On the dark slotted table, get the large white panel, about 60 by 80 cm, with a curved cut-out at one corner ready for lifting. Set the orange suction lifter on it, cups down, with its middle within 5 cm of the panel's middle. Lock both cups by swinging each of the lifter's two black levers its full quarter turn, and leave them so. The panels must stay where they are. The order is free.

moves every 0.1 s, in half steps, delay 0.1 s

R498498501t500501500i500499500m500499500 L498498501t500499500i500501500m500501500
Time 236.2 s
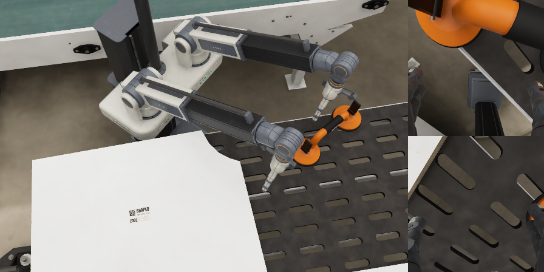C564 R560813366500600500560500580126t500425646i512574647m488574647e541762379 L612814434500600501440501420126t500575645i512426647m488426647e592762447

R502490507501506498500t500509500i500491500m500491500 L501490504501506498500t500491500i500509500m500509500
R509480513500514494500t500512500i500488500m500488500 L505478510500514494500t500488500i500512500m500512500
R516472522501522490500t500511499i500489499m500489499 L510468516501522490500t500489500i500511500m500511500
R521468525504528489500t500508499i500490499m500490499 L511464520502528488500t500492500i500511500m500511500
R527466529505532489500t500506500i500489500m500489500 L514462521504530489500t500494500i500511500m500511500
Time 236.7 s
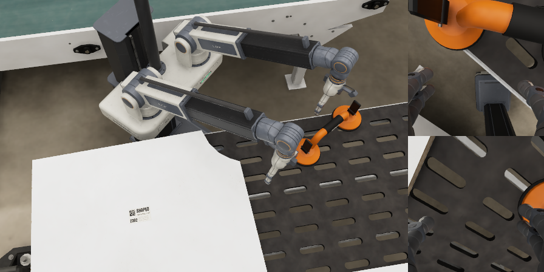C564 R564808370506600501571495570102t500439645i512559647m488559647e541758382 L614808437506600501429505430104t500561646i512441647m488441647e591758449

R528466532506534487500t500506500i500495500m500495500 L516460524505532489500t500494500i500511500m500511500
R527470534507532485500t500506500i500496500m500496500 L518462524505534489500t500494500i500511500m500511500
R527472534509532486500t500500501i500496500m500496500 L518466524505532489500t500493500i500511500m500511500
R528474532510532486500t500511501i500486500m500486500 L517468526505532489500t500492500i500511500m500511500
R530474532512532487500t500503500i500499500m500499500 L519470527507534490500t500492500i500504500m500504500
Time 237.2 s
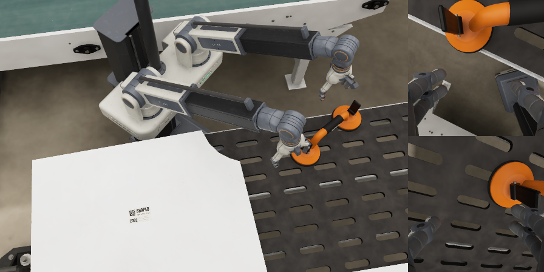C564 R572801378519598504588481544084t500446646i512548647m488548647e542753388 L619799443517599503412516455077t500551646i512458647m488458647e590751454

R529478534512532489500t500509499i500495500m500495500 L519470527507534490500t500491500i500504500m500504500
R531480535514532490500t500497499i500506500m500506500 L520472525507532492500t500491500
R531482537514532490500 L517474526507532492500t500499499i500504499m500504499
R529482534513532491500 L517478526506534494500t500487498i500514498m500514498
R529484536513532491500 L517480526504534493500t500496500i500503500m500503500
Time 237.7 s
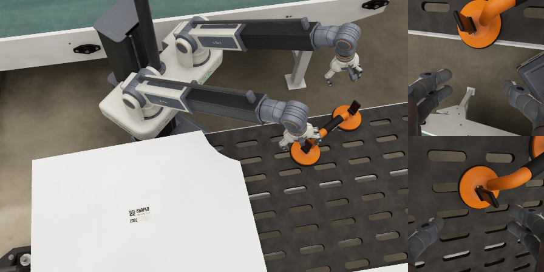C564 R582796388530595509595469510085t500448646i512550647m488550647e544750393 L625792451525597502404525489052t500537645i512468646m488468646e591746460

R531486535513532491500 L520480525504534495500t500485498i500507499m500507499
R531490535514532494500 L518482524504534495500t500503501i500493501m500493501
R531490535514532496500 L516484524502534492500
R529492534512534495500 L514486523500534492500
R527494534509534497500 L514488523499534491500t500503500
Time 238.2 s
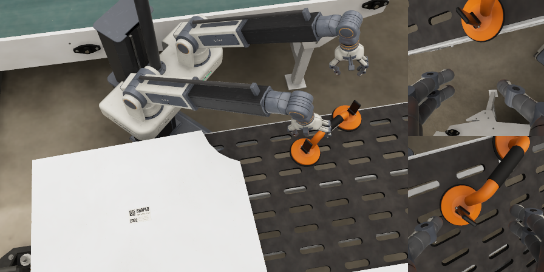C564 R591794397538592510591465477086t500448645i512551647m488551647e548750400 L631789456530595495407531520059t500538646i512462647m488462647e592744468

R527496534509534497500 L513490521499534491500
R530496532509534497500 L511494518499532491500
R527498534509534499500 L508494515498526493500
R526500531507536498500 L507496512497522495500
R524502530504536495500 L502496507497514495500
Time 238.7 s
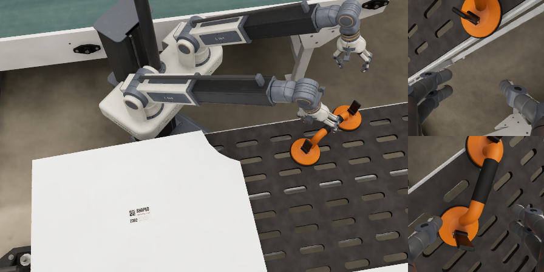C564 R598794405541591505579467449086t500448645i512551647m488551647e553750410 L634788460533593486416536541060t500539646i512462647m488462647e593744477

R523504528500534492500 L499498504499506498500
R520506525499532491500
R518506524499532491500 L498496501
R513506521499528491500
R510506516499522491500
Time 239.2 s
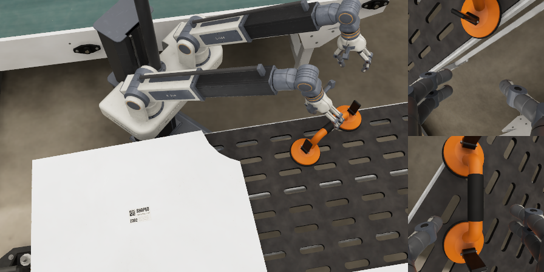C564 R604796411547588491558462428086t500448645i512551647m488551647e554754423 L634788460534593484418537543060t500539646i512462647m488462647e593744478

R505502510499514496500
R501498504499506498500
hold
R496498501500500500500
hold
hold
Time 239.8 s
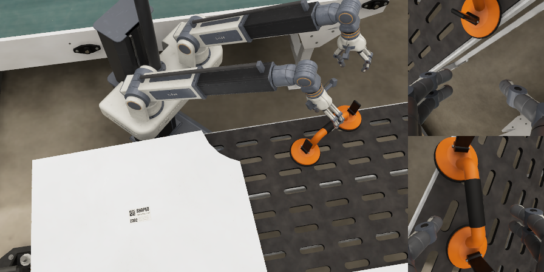C564 R605797412548587488553460425086t500448645i512551647m488551647e554755425 L634788460534593485418537543060t500539646i512462647m488462647e593744478

hold
hold
R496494501 L495494503
hold
R496494501 L496496501
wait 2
R510518503498502501500t500507500i500496500m500496500
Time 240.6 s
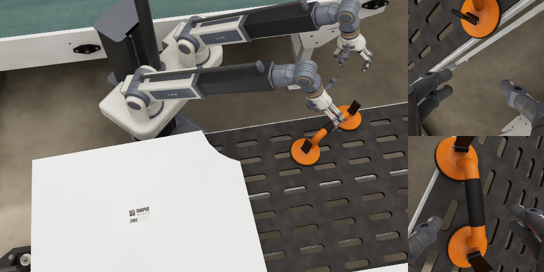C564 R605797412548587487552460425085t500448645i512551647m488551647e554755425 L634787460534593485418537543060t500539646i512462647m488462647e593744478

R524540505496502501500t500515500i500488500m500488500
R532550504494502500500t500513500i500488500m500488500
R529550501t500507500i500488500m500488500
R521538498i500488500m500488500
R513526498498500499500t500509500i500488500m500488500 L496496501
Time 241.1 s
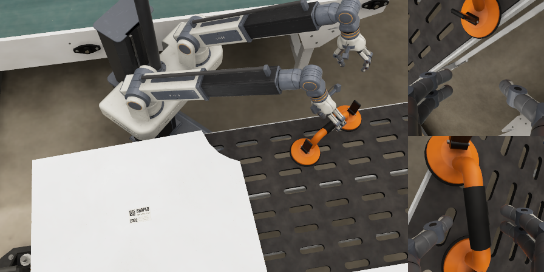C564 R613808412547587484552458426057t500461646i512535647m488535647e561765427 L634788460534593485418537543060t500539646i512462647m488462647e593744478

R504512499t500511500i500488500m500488500
Rt500512500i500488500m500488500
Rt500512500i500488500m500488500
Rt500513500m500498500
Rt500504500i500498499m500498499
